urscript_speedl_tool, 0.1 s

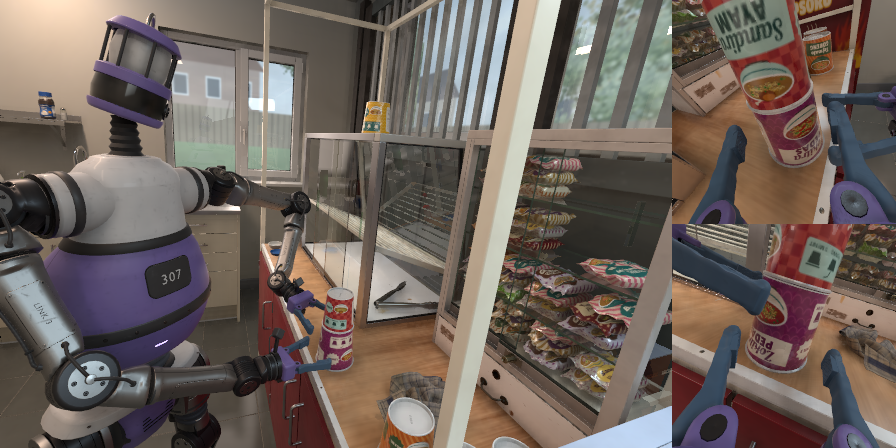R -13 578 778, 81 6 58, 59 0 -81, 100. L 1 527 857, 74 24 -63, -65 0 -76, 100. Camera 1427, 2 25 97, 100 -8 0

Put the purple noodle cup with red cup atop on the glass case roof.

speedl(in_tool([0.000, 0.000, 0.000, 0.00, 0.00, 0.00]), a=5) # right
rq_move(0) # right
speedl(in_tool([0.023, 0.003, 0.100, 0.00, 0.00, 0.00]), a=5) # left
rq_move(0) # left
